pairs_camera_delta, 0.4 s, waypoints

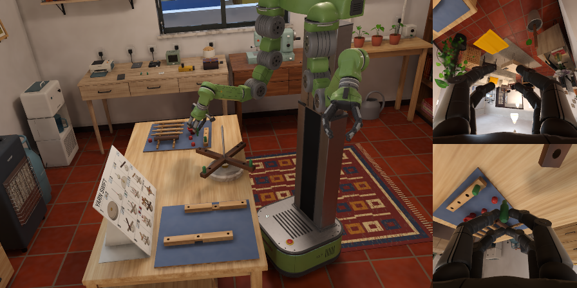R -113 -84 1943, -29 67 68, -56 46 -69, 11, tips 18 -14 146, 18 13 147, -18 7 144, -18 -6 144. L 381 -31 1147, -25 95 -21, 91 15 -40, 37, tips 19 27 146, 18 -26 146, -18 -26 146, -18 26 147. Base. Camera 1032, -7 -87 -50

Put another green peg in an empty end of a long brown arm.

R: position x=+8 y=+17 z=-93 rotation rx=+0.1 ry=-7.0 rz=-3.6 grip=-11 thumb thumb_x=+0 thumb_y=+8 thumb_z=-3 index index_x=+0 index_y=-11 index_z=-4 middle middle_x=+0 middle_y=-3 middle_z=-2 ring ring_x=+0 ring_y=+3 ring_z=-1 | L: position x=+0 y=+0 z=+0 grip=+1 thumb thumb_x=+0 thumb_y=-1 thumb_z=+0 index index_x=+0 index_y=+0 index_z=+0 middle middle_x=+0 middle_y=+1 middle_z=+0 ring ring_x=+0 ring_y=+0 ring_z=+0 | base forward=+0 left=+0 turn_left=+0.0
